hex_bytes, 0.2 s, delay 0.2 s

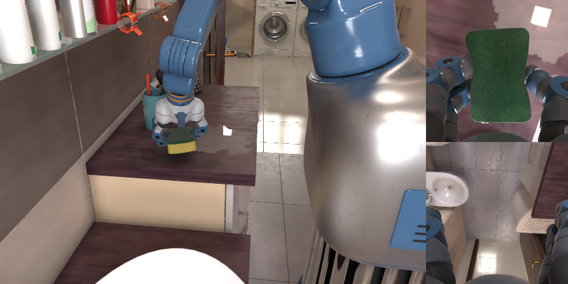R 376 -9 1021, 0 100 0, -99 0 12, 115, tips 0 -72 116, 15 70 117, -15 70 117. L -79 365 784, -8 92 39, 99 2 16, 47, tips 0 36 116, 15 -33 118, -16 -34 118. Camera 1329, 0 44 90, 100 0 0

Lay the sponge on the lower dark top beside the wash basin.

8008008008008008000008008008008008008008008008007A97537D586F77C678B85800800800800800800800800800
